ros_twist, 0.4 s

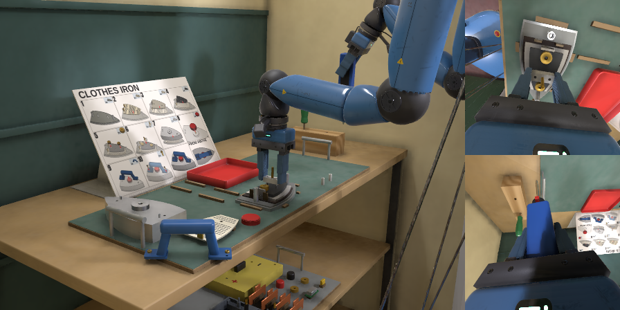R 463 -280 289, 50 8 -86, -17 99 0, 46. L 441 156 65, 0 0 -100, 100 0 0, 43. Base. Camera -165 1154 427, 57 -78 -26, -81 -59 1

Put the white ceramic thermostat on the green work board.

right_twist: {linear: {x: 0.000, y: 0.000, z: 0.000}, angular: {x: 0.00, y: 0.00, z: 0.00}}
right_gripper: {position: 0.036}
left_twist: {linear: {x: -0.001, y: 0.003, z: 0.010}, angular: {x: 0.00, y: 0.00, z: 0.00}}
left_gripper: {position: 0.033}
cmd_vel: {linear: {x: 0.000, y: 0.000}, angular: {z: 0.000}}
